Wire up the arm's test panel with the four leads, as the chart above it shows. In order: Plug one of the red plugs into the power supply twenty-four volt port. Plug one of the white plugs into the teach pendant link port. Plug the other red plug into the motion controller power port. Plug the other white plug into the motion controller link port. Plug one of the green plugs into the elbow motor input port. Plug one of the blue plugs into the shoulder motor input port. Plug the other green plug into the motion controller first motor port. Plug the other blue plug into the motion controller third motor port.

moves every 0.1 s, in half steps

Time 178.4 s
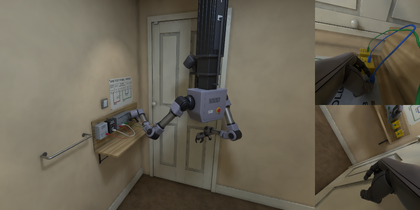C513 R616712684497590543402489517015t514525624i522567626m505543574r489540566l473538559e669649589 L427642676442568545462526411006t514469624i522441625m505455562r488457556l472460550e491638573

L500496500t500500499
L507484498t500504500i501495500m500500501r500500501
L518472495t501508500i501491500m500501505r500502505l500501504
L543464494498500499500t501511501i501488500m500501506r500501505l501502506
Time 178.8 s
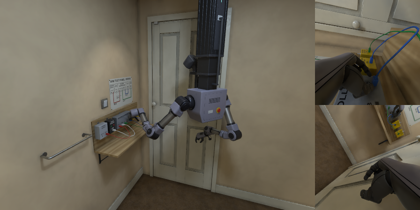C513 R615712684497590543402489517015t514525624i522567626m505543574r489540566l473538559e669649589 L428639676442568545462526411012t514472623i522436625m505455564r488458557l472460551e490638572

L573464494i501490500m500500506r500501505l501502506
L596468499m500500506r500501505l500501505
L608472502i500498500m500501505r500501505
L607474504m500501504l500500502
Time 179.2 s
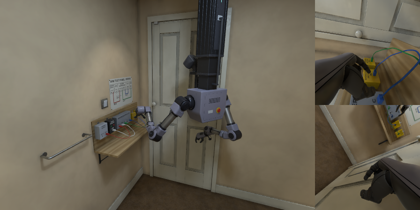C513 R615712684497590543402489517015t514525624i522567626m505543574r489540566l473538559e669649589 L446632675442568544462525411024t515480624i523426626m505456572r489460564l473462558e497643571

L599476502501500498500r500500502
L579478500
L556484500
L529492500500500500500
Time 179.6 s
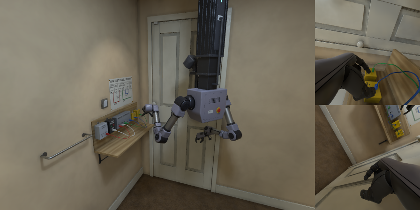C513 R616712684498590543402489517015t514525624i522567626m505543574r489540566l473538559e669649589 L463628675442568544462526411024t515481624i523427626m505457574r489460566l473462559e509651578

hold
hold
hold
hold
